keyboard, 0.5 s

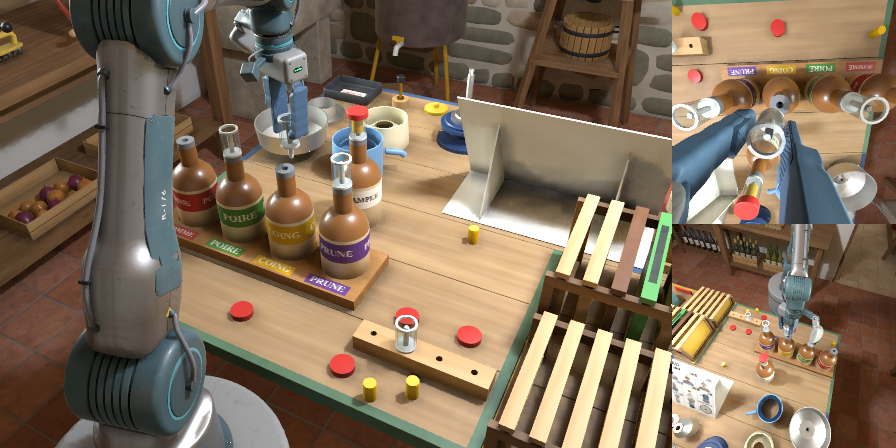R -119 537 992, 0 100 -1, -66 0 75, 35. Base. Camera 829, -3 61 79, 100 4 0

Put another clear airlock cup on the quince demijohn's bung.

> a2 w5 x10
